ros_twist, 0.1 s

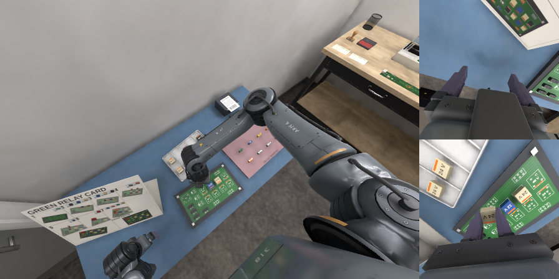R 351 -93 946, 0 0 -100, -64 -77 0, 30. L 276 250 960, 0 0 -100, 17 -99 0, 94. Base. Camera 209 -38 1738, 34 -27 -90, -61 -79 0

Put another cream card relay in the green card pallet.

right_twist: {linear: {x: -0.089, y: 0.035, z: -0.013}, angular: {x: 0.02, y: -0.02, z: 1.53}}
right_gripper: {position: 0.021}
left_twist: {linear: {x: 0.000, y: 0.000, z: 0.000}, angular: {x: 0.00, y: 0.00, z: 0.00}}
left_gripper: {position: 0.094}
cmd_vel: {linear: {x: 0.000, y: 0.000}, angular: {z: 0.00}}
